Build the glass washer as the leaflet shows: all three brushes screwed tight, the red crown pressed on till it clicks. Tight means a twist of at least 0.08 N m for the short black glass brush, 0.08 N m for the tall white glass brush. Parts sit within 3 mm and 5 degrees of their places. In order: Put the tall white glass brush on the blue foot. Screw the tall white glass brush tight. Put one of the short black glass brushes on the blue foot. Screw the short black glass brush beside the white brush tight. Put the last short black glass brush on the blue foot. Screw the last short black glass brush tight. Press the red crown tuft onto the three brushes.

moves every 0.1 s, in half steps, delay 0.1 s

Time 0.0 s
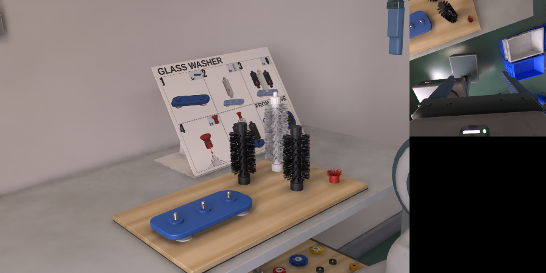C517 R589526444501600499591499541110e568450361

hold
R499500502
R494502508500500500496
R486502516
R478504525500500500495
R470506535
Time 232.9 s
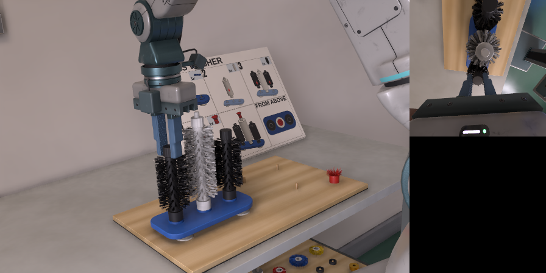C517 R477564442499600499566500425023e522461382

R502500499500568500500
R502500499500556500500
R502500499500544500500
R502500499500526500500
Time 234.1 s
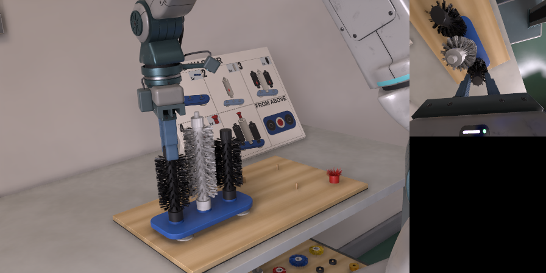C517 R476564443499600499526500403033e520462380

R500500500500456500500
R502500499500434500500
R501500502500420500500
R501500502500408500500
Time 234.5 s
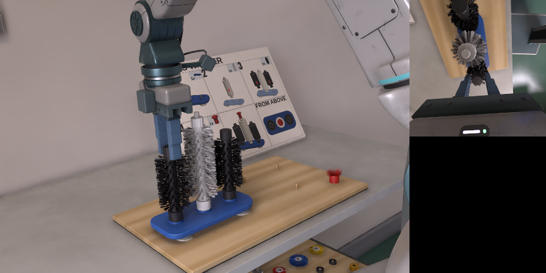C517 R477565442499600499564499423033e522461382

R501500502500398500500
R502500499500390500500
R502500499500388500500
R500500500500390500500
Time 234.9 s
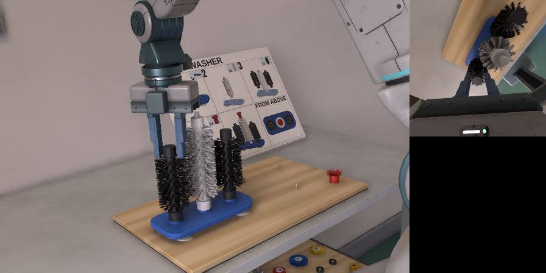C517 R478565442500600499599499489033e526461385

R500500500500390500500
R500500500500390500500
R502500499500390500500
R500500500500388500500
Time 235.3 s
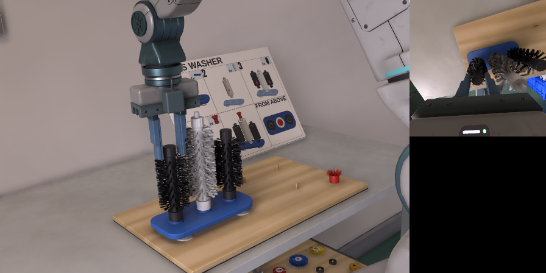C517 R479565443501600500578499563033e529460388

R500500500500388500500
R500500500500390500500
R500500500500390500500
R500500500500390500500
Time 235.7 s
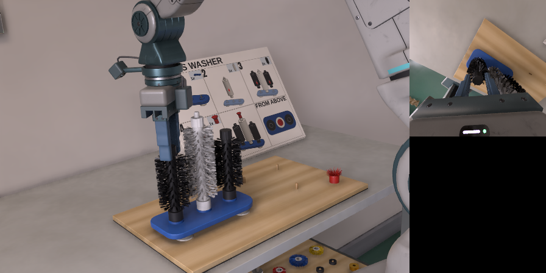C517 R479565444501600500509499600033e532460392

R500500500500390500500
R500498500500390500500
R500498500500390500500e509500510
R500500500500400500500
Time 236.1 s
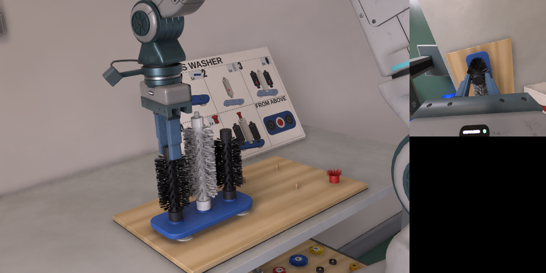C517 R478564445500600501435499576033e535461394

R500500500500412500500
R500500500500428500500
R500500500500442500500
R500500500500466500500
